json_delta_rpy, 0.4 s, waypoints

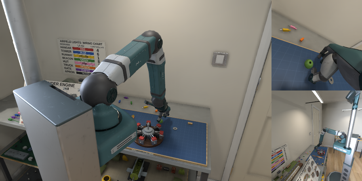R 610 109 40, 0 12 -99, 100 -1 0, 26, tips 16 19 106, 16 75 108, 6 44 74. Base. Camera -278 -458 794, 66 59 -47, 66 -75 -1

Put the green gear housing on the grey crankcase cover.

{"arm": {"position": {"x": -0.9, "y": 15.1, "z": -25.9}, "rotation": {"roll": 0.0, "pitch": -0.2, "yaw": 1.4}, "thumb": {"thumb_x": 0.1, "thumb_y": 0.0, "thumb_z": 0.0}, "index": {"index_x": -0.7, "index_y": 0.5, "index_z": -0.2}, "middle": {"middle_x": 0.0, "middle_y": 0.0, "middle_z": 0.1}}}
